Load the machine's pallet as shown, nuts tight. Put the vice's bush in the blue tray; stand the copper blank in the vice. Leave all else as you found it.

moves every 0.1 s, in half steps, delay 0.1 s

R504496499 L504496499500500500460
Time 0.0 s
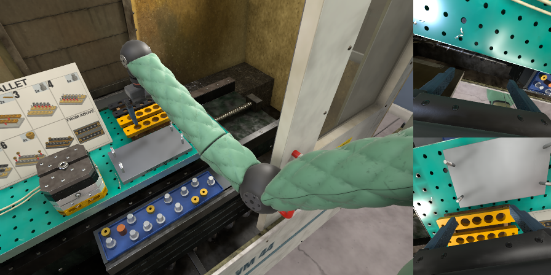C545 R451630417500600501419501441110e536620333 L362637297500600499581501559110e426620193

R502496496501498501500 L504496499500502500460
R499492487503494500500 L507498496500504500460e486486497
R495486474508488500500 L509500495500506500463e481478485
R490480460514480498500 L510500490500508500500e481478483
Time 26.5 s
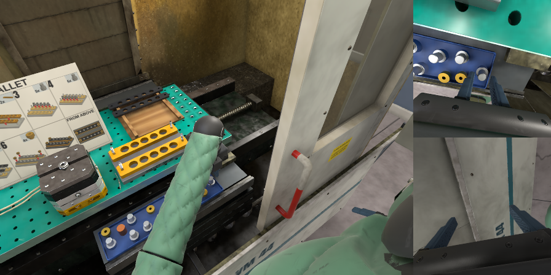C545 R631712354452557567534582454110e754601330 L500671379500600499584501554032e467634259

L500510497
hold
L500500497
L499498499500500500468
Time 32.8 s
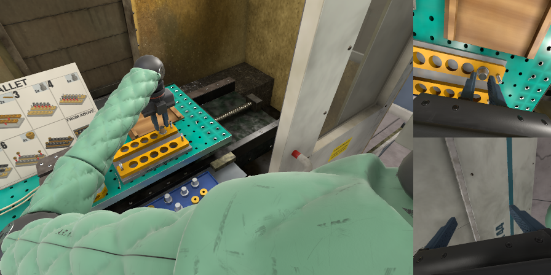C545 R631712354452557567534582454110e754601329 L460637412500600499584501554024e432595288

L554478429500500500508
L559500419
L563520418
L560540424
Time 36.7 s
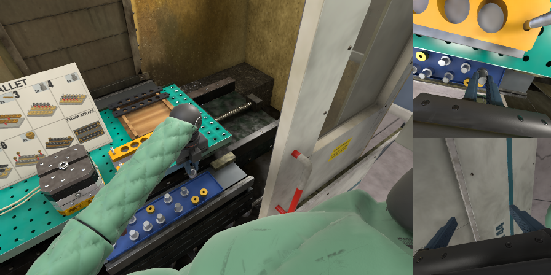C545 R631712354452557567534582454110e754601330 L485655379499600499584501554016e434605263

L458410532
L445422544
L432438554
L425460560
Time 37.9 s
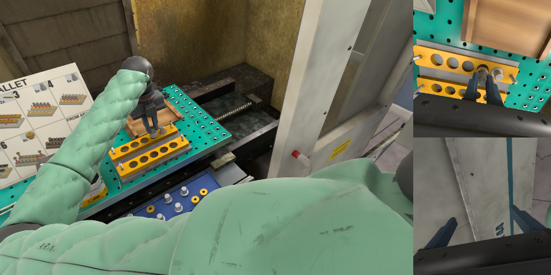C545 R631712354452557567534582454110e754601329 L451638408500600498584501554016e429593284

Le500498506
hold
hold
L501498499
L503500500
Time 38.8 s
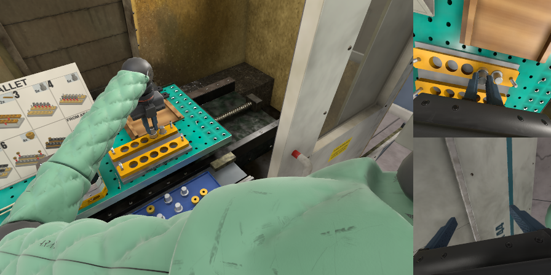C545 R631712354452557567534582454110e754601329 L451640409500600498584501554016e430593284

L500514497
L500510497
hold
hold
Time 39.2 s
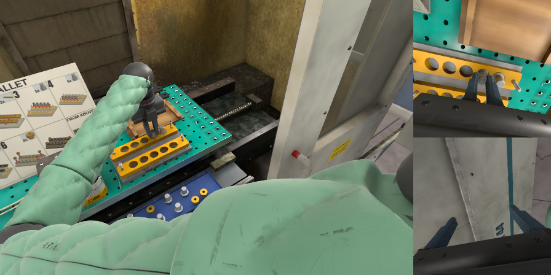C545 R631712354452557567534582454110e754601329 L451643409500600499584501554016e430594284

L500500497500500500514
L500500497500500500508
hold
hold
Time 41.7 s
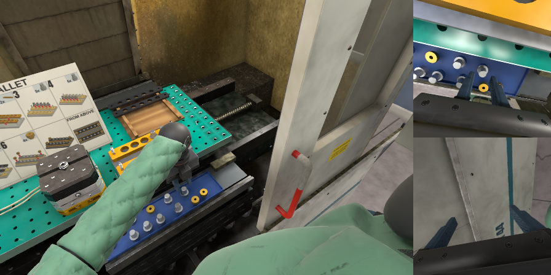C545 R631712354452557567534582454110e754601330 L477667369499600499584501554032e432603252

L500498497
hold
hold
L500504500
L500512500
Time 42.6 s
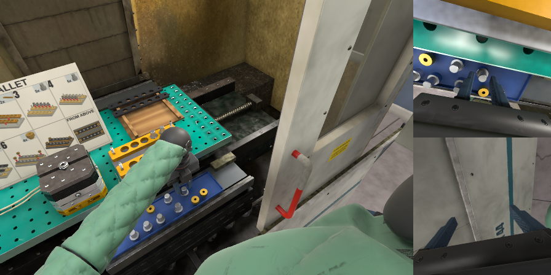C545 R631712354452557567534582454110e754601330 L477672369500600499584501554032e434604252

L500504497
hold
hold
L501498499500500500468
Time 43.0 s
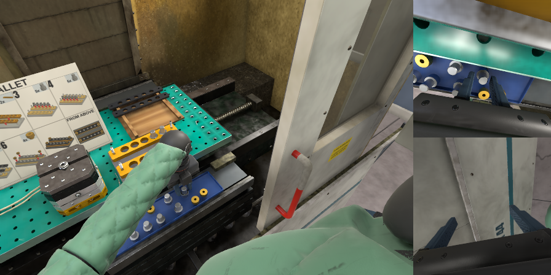C545 R631712354452557567534582454110e754601330 L477673369500600499584500554032e434604251

hold
hold
hold
hold
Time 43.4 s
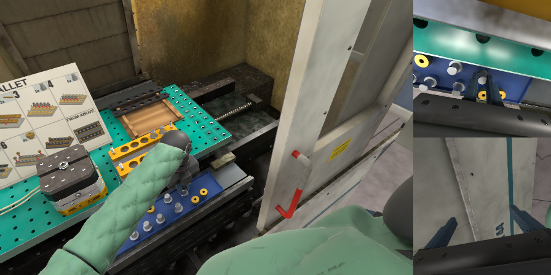C545 R631712354452557567534582454110e754601330 L477673369500600499584501554016e434605251

hold
L500484497
L500468497
L499442501
L494418506e480474514
L486404514e475466523
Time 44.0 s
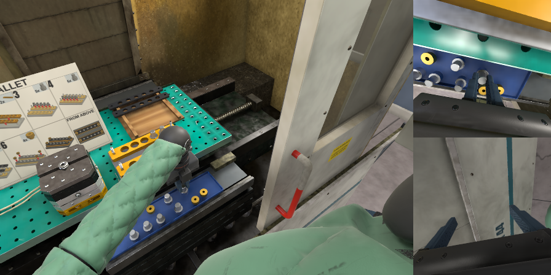C545 R631712354452557567534582454110e754601330 L477665370500600499584500554016e431601252

L477398522
L467406532
L457412544
L446426554
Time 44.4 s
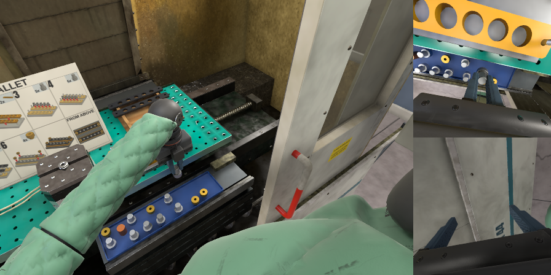C545 R631712354452557567534582454110e754601330 L471645375500600499584500554016e427595258

L439436561
L432454565
L428468569
L429484570
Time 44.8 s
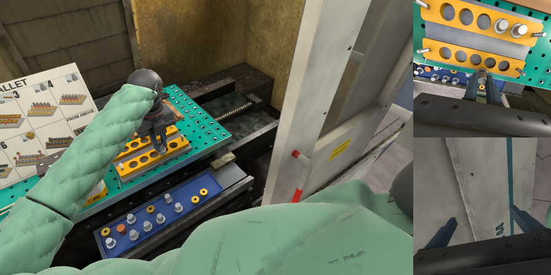C545 R631712354452557567534582454110e754601330 L458634389500600499584500554016e425591269

L436496566
L448510550
L461518534
L474520519
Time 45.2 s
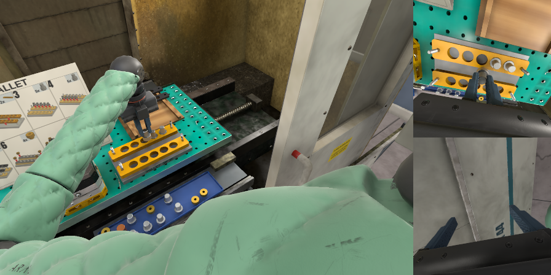C545 R631712354452557567534582454110e754601330 L447634401501600498584500554016e426590276

L488514508
L496506501
hold
hold
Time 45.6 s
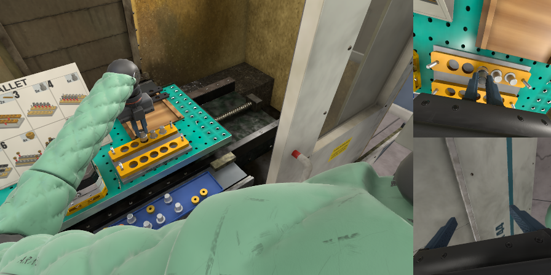C545 R631712354452557567534582454110e754601329 L443638404500600499584500554016e427591278

L501500499
L503504497
L503508497
L500510497
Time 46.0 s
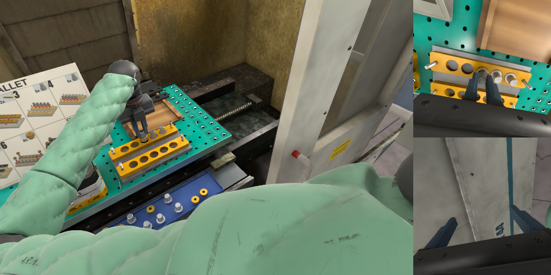C545 R631712354452557567534582454110e754601329 L443639404500600499584501554016e427591278

L500512497
L500516497e501500507
L500514497
L500508497
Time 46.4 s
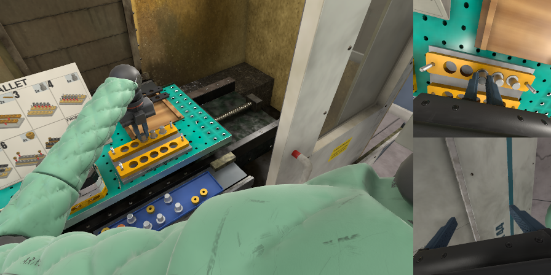C545 R631712354452557567534582454110e754601329 L443642404500600499584501554016e427592278

L500502497
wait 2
L500498497500500500514
L500498497500500500508
hold
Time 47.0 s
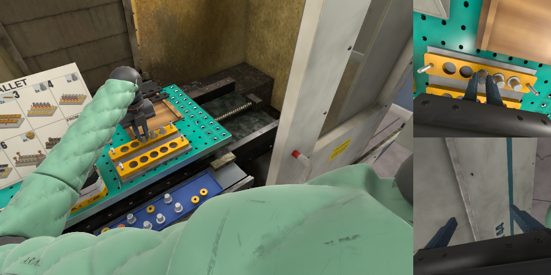C545 R631712354452557567534582454110e754601330 L443643404500600499584500554018e427592278

hold
L501492499
L503480497
L507470487
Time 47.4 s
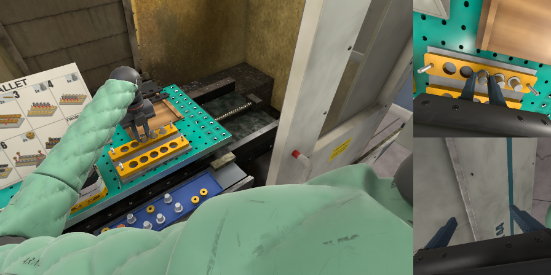C545 R631712354452557567534582454110e754601330 L443642404500600499584501554024e427591278

L516464471
L529474450
L543490429
L550512416500500500508
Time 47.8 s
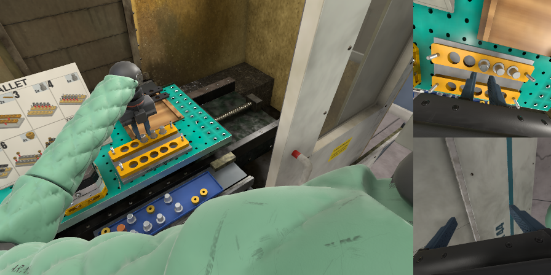C545 R631712354452557567534582454110e754601330 L448637396500600499584501554024e425590270

L553528411
L555542409
L552546415
L549550418
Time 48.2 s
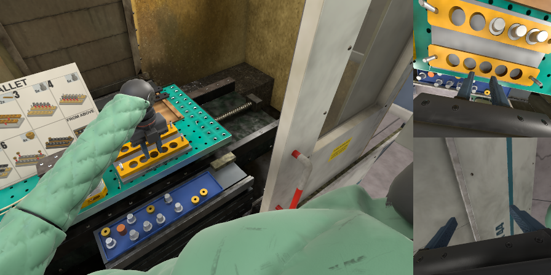C545 R631712354452557567534582454110e754601330 L457642381500600499584501554032e425592258

L550556419e506504442
L546560423e506504445
L540560429e508506451
L534558437
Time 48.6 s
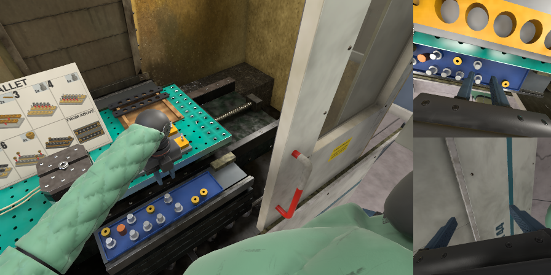C545 R631712354452557567534582454110e754601330 L468656363500600499584501554032e426593242

L527550455
L518538472
L510526485
L506514492
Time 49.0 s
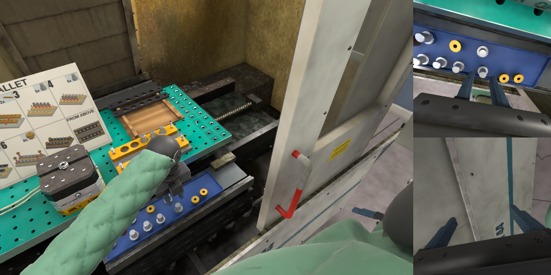C545 R631712354452557567534582454110e754601330 L473665354500600499584501554032e428595238

L503504497
hold
hold
hold
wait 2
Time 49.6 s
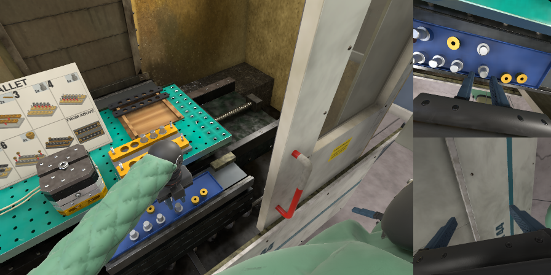C545 R631712354452557567534582454110e754601330 L473667354500600499584501554032e428595237

L501496501
hold
L501498499
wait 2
L503504500
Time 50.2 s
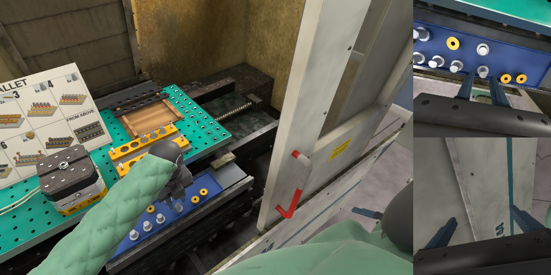C545 R631712354452557567534582454110e754601330 L473667354500600499584501554032e428595237

L503512500
L504520499
L503524497
L503520497
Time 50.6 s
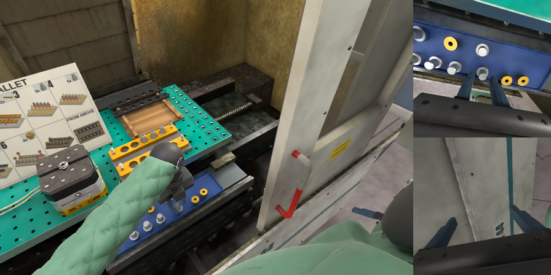C545 R631712354452557567534582454110e754601330 L474671354500600499584501554032e429597237

L500512497
hold
hold
L501496499500500500468
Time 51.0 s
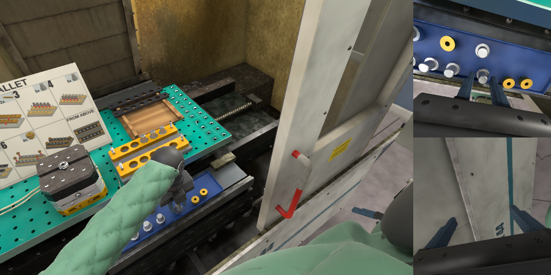C545 R631712354452557567534582454110e754601330 L474673354500600499584501554032e430598237

hold
hold
hold
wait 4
L500484500
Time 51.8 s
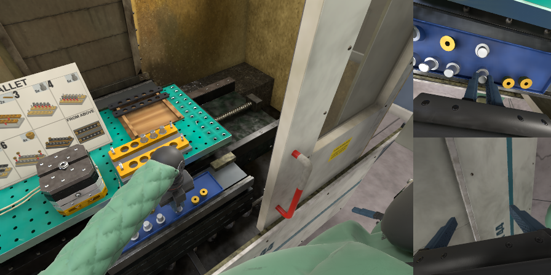C545 R631712354452557567534582454110e754601330 L474673354500600499584501554016e430598237

L500466500
L496438504
L493414510
L481398521
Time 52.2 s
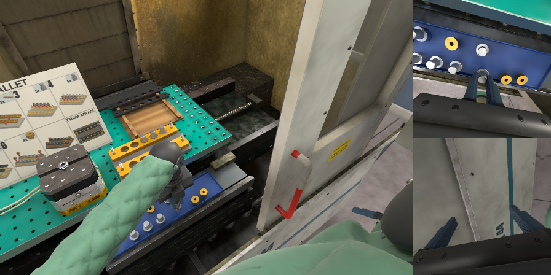C545 R631712354452557567534582454110e754601330 L473664355500600499584501554016e427594238

L471396533e477468533
L458404549
L452420560
L443436568
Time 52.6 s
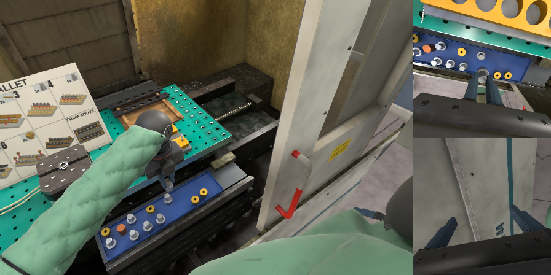C545 R631712354452557567534582454110e754601330 L467646361500600499584501554016e424589243

L436448575
L432464579
L426474585
L429486585
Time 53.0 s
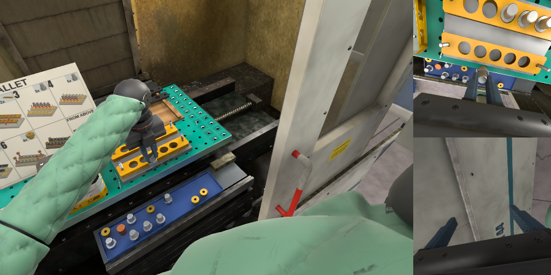C545 R631712354452557567534582454110e754601330 L452635379501600498584500554016e423588258

L433498580
L446506565
L456510553
L470512532e503498535
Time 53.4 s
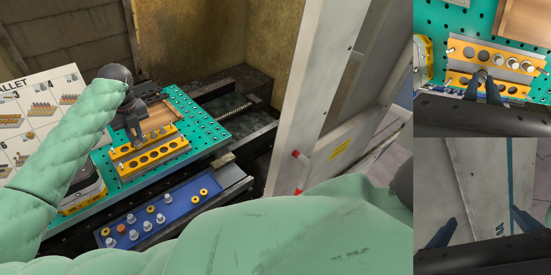C545 R631712354452557567534582454110e754601330 L440635394501600498584500554016e424588268

L484510518
L493504504
hold
L500498497
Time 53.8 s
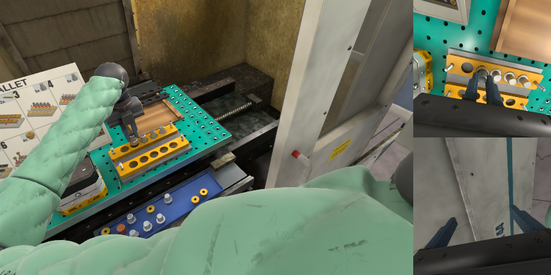C545 R631712354452557567534582454110e754601329 L436637399500600499584501554016e424588272

hold
hold
L500500497
L500504494
L500506494
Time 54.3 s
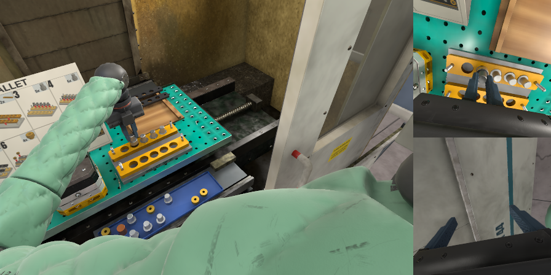C545 R631712354452557567534582454110e754601329 L436638399500600499584501554016e424588272

L502508496
L503512497
L503516500
L501514499
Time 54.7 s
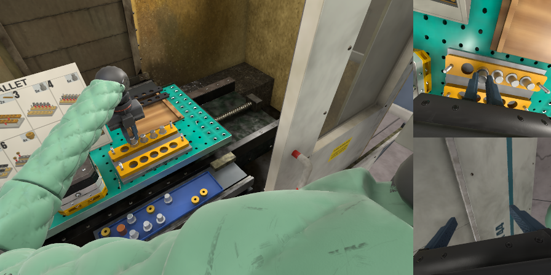C545 R631712354452557567534582454110e754601329 L436641398500600499584501554016e425589272

L501508499
L501504499
L501500499
hold
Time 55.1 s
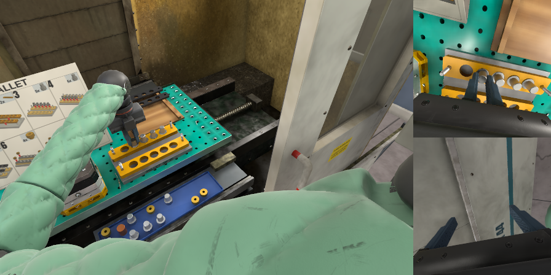C545 R631712354452557567534582454110e754601329 L436642398500600499584501554016e425590272

hold
L501500499500500500514
L501500499500500500508
hold
hold
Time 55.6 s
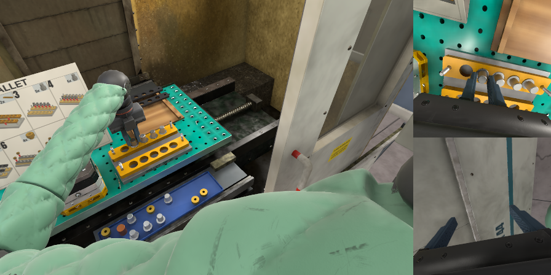C545 R631712354452557567534582454110e754601330 L436643398500600498584501554025e425590272

hold
hold
L502490496
L502476496
L507464487
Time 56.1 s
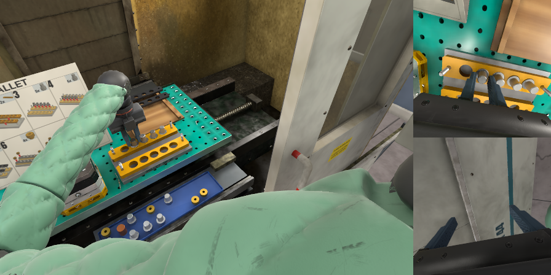C545 R631712354452557567534582454110e754601329 L436642398500600499584501554024e425589272

L519458474
L535470453
L553488433
L563516418500500500508
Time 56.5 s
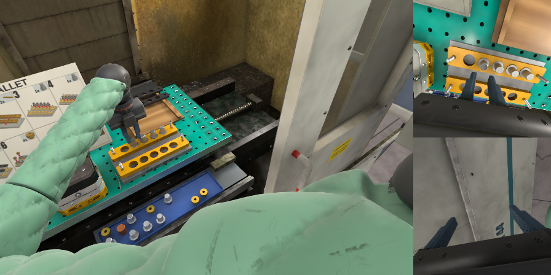C545 R631712354452557567534582454110e754601329 L441635392500600499584501554024e423588264

L564538417
L564556417
L563566424e508514445
L554574432e510514452
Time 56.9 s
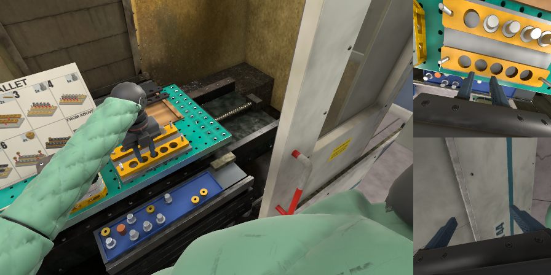C545 R631712354452557567534582454110e754601329 L453642377499600499584501554032e424590254

L548578443
L536574457
L523564472
L513550482
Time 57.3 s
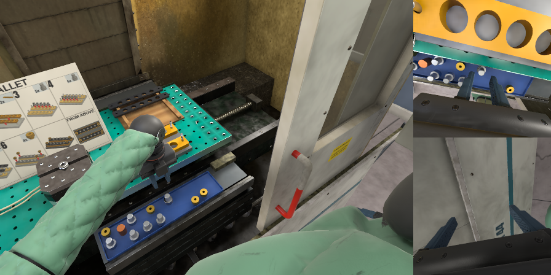C545 R631712354452557567534582454110e754601330 L463660365500600499584501554032e427594244

L507534490
L503518497
hold
L500500497
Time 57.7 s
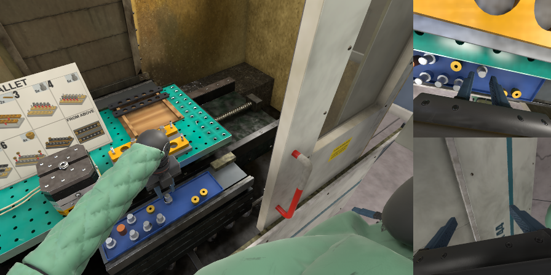C545 R631712354452557567534582454110e754601330 L464667363500600499584501554032e428596243

hold
hold
L501504499
L501512499
L501522499
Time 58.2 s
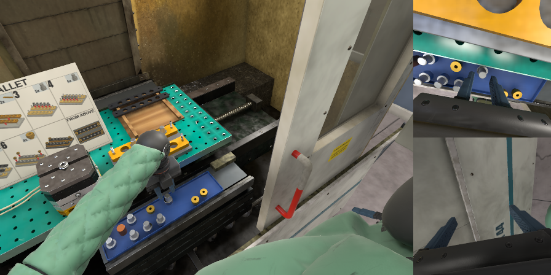C545 R631712354452557567534582454110e754601330 L464667363500600499584501554032e428596243

L503524500
L503518500
L501510499
L500504497
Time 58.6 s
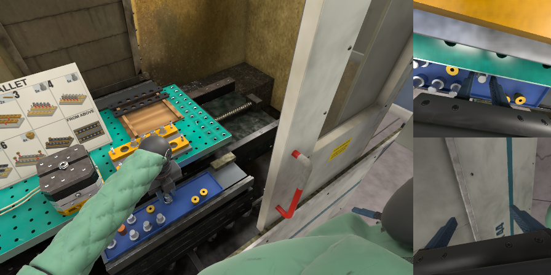C545 R631712354452557567534582454110e754601330 L464673363500600499584501554032e429598243

hold
hold
L501496499500500500468
hold
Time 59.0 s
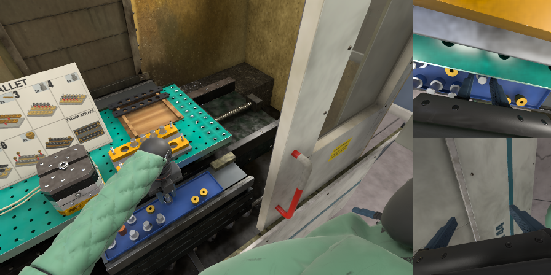C545 R631712354452557567534582454110e754601330 L464673363500600499584501554032e430598243

hold
hold
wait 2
L500486500
L501470501
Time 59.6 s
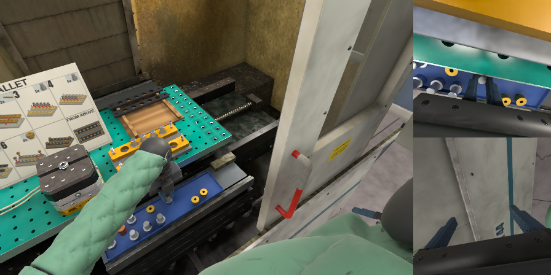C545 R631712354452557567534582454110e754601330 L464673363500600499584501554016e430598243

L499442501
L497422503
L488404508
L481396515e476464518
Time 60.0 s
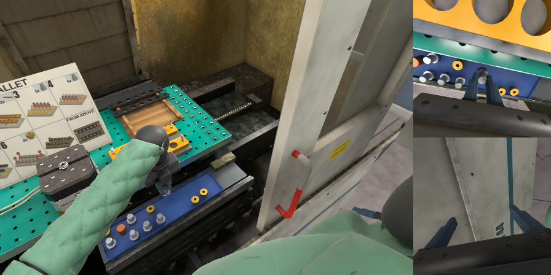C545 R631712354452557567534582454110e754601330 L463658364500600499584501554016e426594244

L467394526e475462526
L460406533
L444416545
L435432554
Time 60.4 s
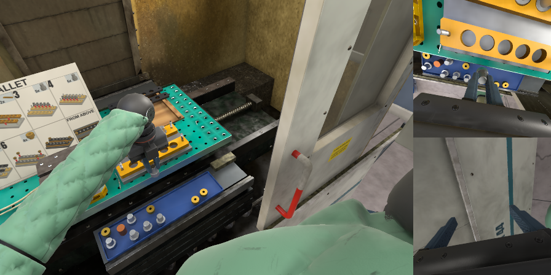C545 R631712354452557567534582454110e754601330 L455639371500600499584501554016e422587249

L425448563
L422468566
L425490563
L431504561
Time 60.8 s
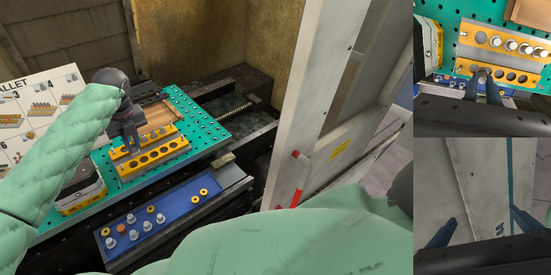C545 R631712354452557567534582454110e754601330 L441632383500600498584500554016e421585257

L444516548
L460522536
L476522518
L487516507
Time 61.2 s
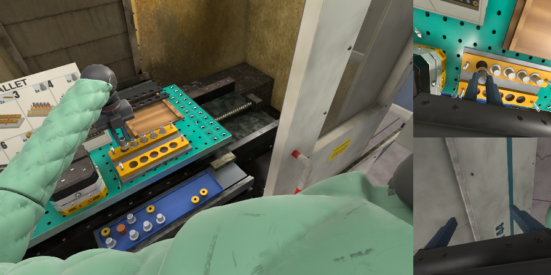C545 R631712354452557567534582454110e754601329 L429636393500600498584501555016e422586266

L496508501
hold
hold
hold
L500498500
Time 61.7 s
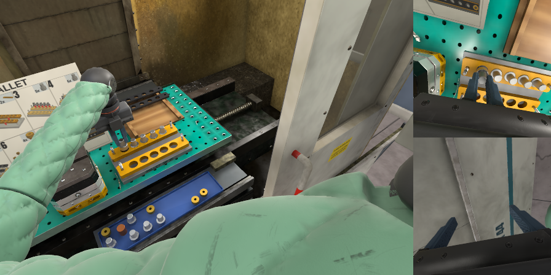C545 R631712354452557567534582454110e754601329 L429638394500600499584501554016e423587267

L499502499
L500506497
L501510499
L501512499
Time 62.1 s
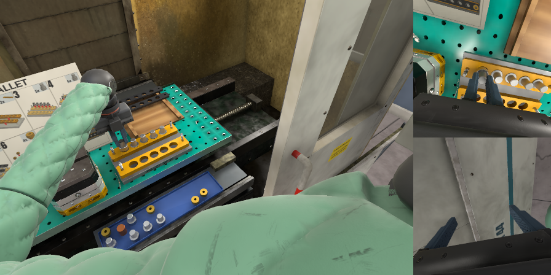C545 R631712354452557567534582454110e754601329 L428639394500600499584501554016e423587267

L503514497
L503514497
L501510499
hold
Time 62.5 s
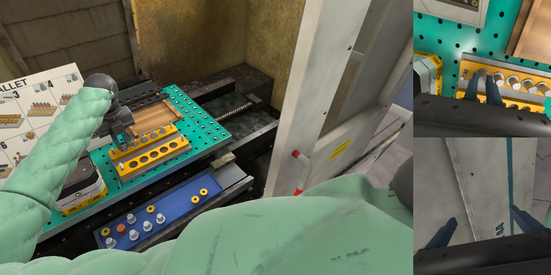C545 R631712354452557567534582454110e754601329 L429643394500600499584501554016e424588267

hold
L501498499500500500515
L501498499500500500508
hold
L500498497
